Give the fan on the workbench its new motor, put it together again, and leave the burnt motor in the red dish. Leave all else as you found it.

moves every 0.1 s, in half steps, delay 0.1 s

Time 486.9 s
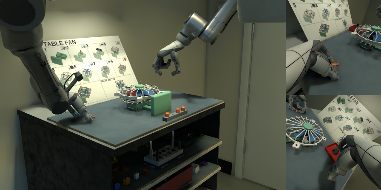C514 R526558561499600500402499522022t515524622i517578623m507547580r489544571e619452556 L455583498556581517529500404001t517463621i519438623m507453575r489456566e444488399

L501492498t500497500
L501486498m500499499
L503484500t500497499r500499500
L501480498
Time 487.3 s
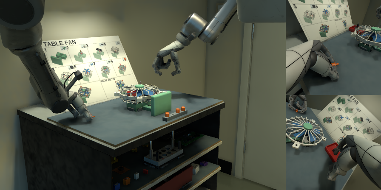C514 R526558561499600500402499522022t515524622i517578623m507547580r489544571e619452556 L455582498556581517529500404002t517463622i519438623m507453572r489455563e443487398

L501478498
L501482498
hold
hold
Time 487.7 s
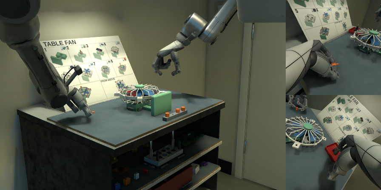C514 R526558561499600500402499522022t515524622i517578623m507547580r489544571e619452556 L455579498556581517529500404002t517463622i519437623m507452572r489455563e442484397

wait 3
L504498498
hold
hold
L504494498
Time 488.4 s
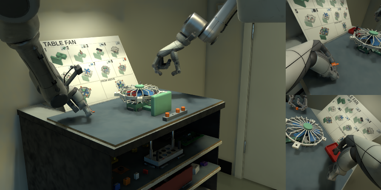C514 R526558561499600500402499522022t515524622i517578623m507547580r489544571e619452556 L455578498556581517529500404002t517463622i519437623m507452572r489455563e442484397

L511478489498500506500
L524460478497502513500
L547458465496504525500t500497499r500500501
L569466460494506534500t500496498r499500500
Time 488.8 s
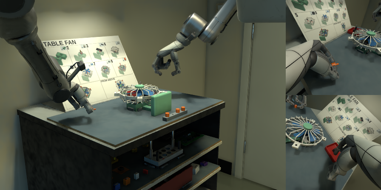C514 R526558561499600500402499522022t515524622i517578623m507547580r489544571e619452556 L457575496552584516529500404002t517463622i519437623m507452572r489455563e441481393

L587476459493508542500t500495498i501504498m500500499r500500499e498494470
L597484459491508548500t500494498i501505498m500499497r500499498
L600488459490508553500t500494498i501506498r500499498
L603492458487508556500t500493498i501507498r500499498
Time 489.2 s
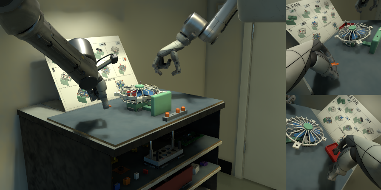C514 R526558560499600500402499522022t515524622i517578623m507547580r489544571e619452556 L473569487525596510524504403002t518463621i519437623m507452571r489454563e440480385

L605494465488508559500t500494498m500500499
L606494473488510559500t500493498i501507497r500500499e528546610
L606498493486510557500t500493498m500500499e550558642
L607500515486510557500t500493498e577568663
